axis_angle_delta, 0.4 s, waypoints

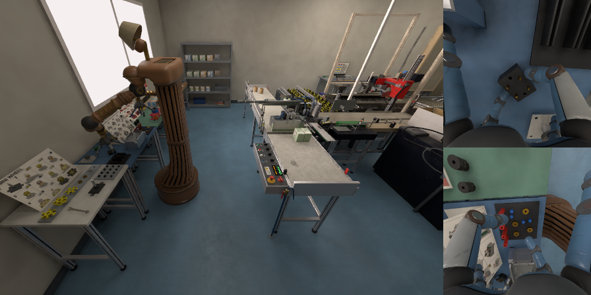R 418 -384 199, 0 0 -100, -66 75 0, 60, tips 0 -40 178, 146 0 157, 0 40 179, -146 0 157. L 582 193 28, -8 7 -99, -76 64 11, 50, tips 0 34 179, 145 0 159, 0 -35 179, -144 0 159. Base. Camera -602 1650 1101, -1 -82 -58, -100 1 0

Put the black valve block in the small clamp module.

right position: 0.0 0.0 0.0; rotation: 0.17 -0.98 0.04 0.5; gripper: 6.1; thumb: 0.0 0.0 0.0; index: 0.0 0.0 0.0; middle: 0.0 0.0 -0.1; ring: 0.0 0.0 0.0
left position: 0.0 0.0 0.9; gripper: 3.3; thumb: 0.0 -2.8 -1.6; index: -1.3 0.0 1.0; middle: 0.0 3.9 -2.3; ring: 1.2 0.0 0.9
base: 0.0 0.0 0.0
